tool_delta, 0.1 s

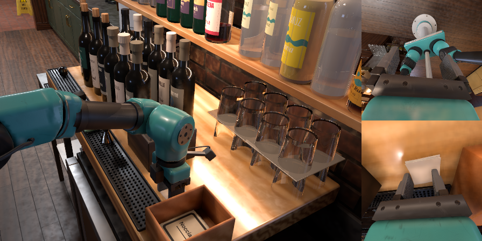R -6 563 578, 0 100 -1, 53 -1 -85, 44. L -521 261 647, 0 100 0, 47 0 -88, 94. Camera 577, 2 52 85, 100 -4 0

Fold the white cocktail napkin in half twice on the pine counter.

R500500507501499500496 L500500500
